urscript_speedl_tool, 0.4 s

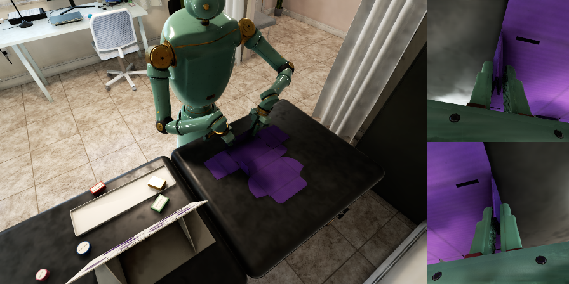R 68 868 775, 31 93 20, -55 0 84, 8. L 193 873 856, -31 93 -20, 55 0 -83, 14. Base. Camera 1578, -1 74 67, 100 2 0

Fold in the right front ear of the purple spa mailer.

speedl(in_tool([0.006, -0.002, 0.014, -0.02, 0.00, 0.02]), a=5) # right
rq_move(244) # right
speedl(in_tool([-0.029, 0.028, -0.130, 0.00, 0.09, 0.00]), a=5) # left
rq_move(223) # left
set_base([0.000, 0.000, 0.000])
